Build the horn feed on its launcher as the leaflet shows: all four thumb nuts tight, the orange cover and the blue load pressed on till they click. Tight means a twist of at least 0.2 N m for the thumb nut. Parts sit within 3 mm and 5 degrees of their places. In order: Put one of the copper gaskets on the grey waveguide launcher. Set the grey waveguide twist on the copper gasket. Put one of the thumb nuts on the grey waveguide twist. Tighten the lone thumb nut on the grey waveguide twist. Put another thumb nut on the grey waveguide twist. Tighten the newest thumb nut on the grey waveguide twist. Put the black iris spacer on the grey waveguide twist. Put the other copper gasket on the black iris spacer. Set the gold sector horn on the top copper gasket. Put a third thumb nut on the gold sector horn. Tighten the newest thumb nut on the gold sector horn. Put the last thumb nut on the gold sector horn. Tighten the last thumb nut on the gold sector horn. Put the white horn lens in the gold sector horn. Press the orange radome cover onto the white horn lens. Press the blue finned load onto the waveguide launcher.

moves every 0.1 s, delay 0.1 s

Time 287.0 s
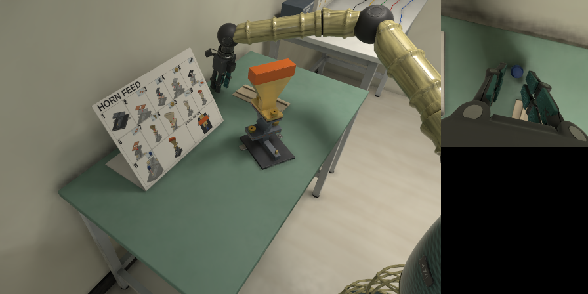C545 R501688533487599511566500575041e622604494

hold
hold
R499498498
R499498498500500500472
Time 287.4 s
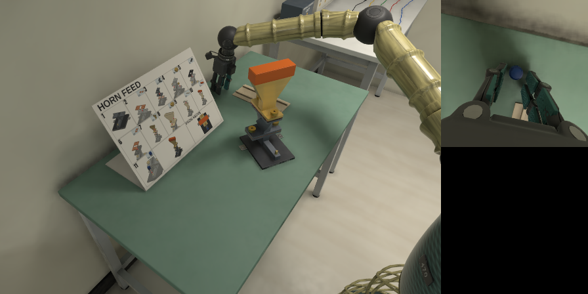C545 R501690534487598511566500575041e622604494

hold
hold
hold
hold
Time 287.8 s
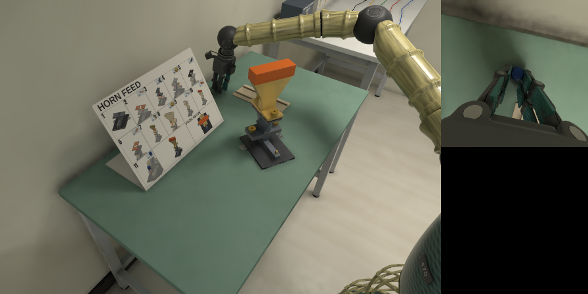C545 R501689533487599511566500575022e622604494

hold
hold
R502484498
R503466497
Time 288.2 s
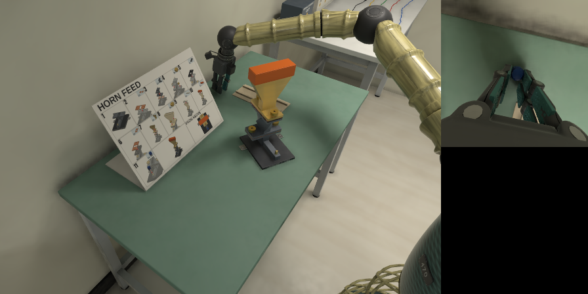C545 R501687533487598511566500575022e622603494

R508449492500502500500e514488500
R513442486500503499500e520488501
R519440479500504499500e526489502
R524444473500505499500e530491502
